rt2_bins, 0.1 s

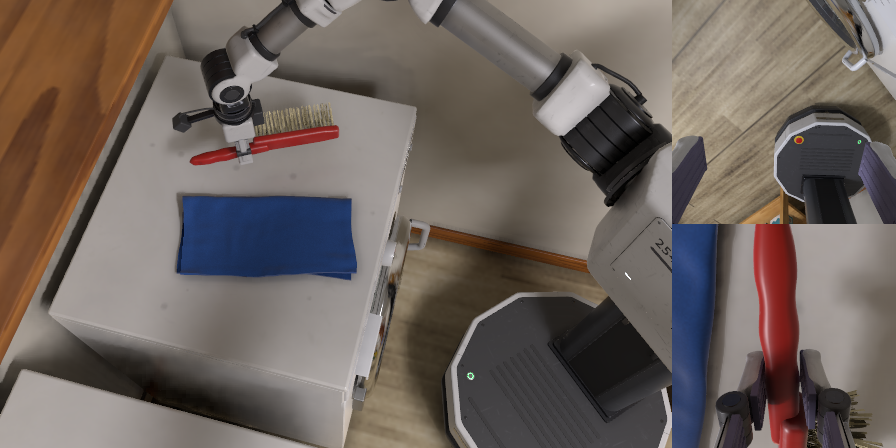R 482 -650 72, 0 0 -100, -28 -96 0, 21. L 680 246 209, 0 0 -100, 0 -100 0, 96. Camera 667 10 1139, -22 -37 -90, -86 51 0

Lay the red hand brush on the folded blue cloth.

0 135 140 128 128 129 123 255 128 128 128 128 128 128 0
